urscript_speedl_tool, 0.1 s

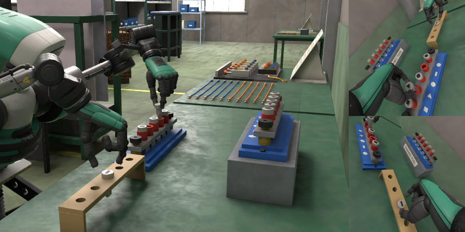R -138 311 809, -1 100 0, 93 1 38, 22, tips 15 21 124, 15 73 125, 7 44 74, -10 40 66, -21 39 60. L -43 281 1193, 2 100 -3, -55 4 83, 11, tips 16 -29 124, 16 -64 125, 7 -45 62, -10 -43 56, -22 -41 51. Base. Camera 410, 0 26 97, 100 0 0

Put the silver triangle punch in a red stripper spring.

speedl(in_tool([0.000, 0.000, 0.000, 0.00, 0.00, 0.00]), a=5) # right
rq_move(196) # right
set_thumb([0.000, 0.000, 0.000]) # right
set_index([0.000, 0.000, 0.000]) # right
set_middle([0.000, 0.000, 0.000]) # right
set_ring([0.000, 0.000, 0.000]) # right
set_little([0.000, 0.000, 0.000]) # right
speedl(in_tool([0.005, 0.004, 0.021, 0.00, 0.00, 0.00]), a=5) # left
rq_move(255) # left
set_thumb([0.000, 0.000, 0.000]) # left
set_index([0.000, 0.000, 0.000]) # left
set_middle([0.000, 0.000, 0.000]) # left
set_ring([0.000, 0.000, 0.000]) # left
set_little([0.000, 0.000, 0.000]) # left
set_base([0.000, 0.000, 0.00])
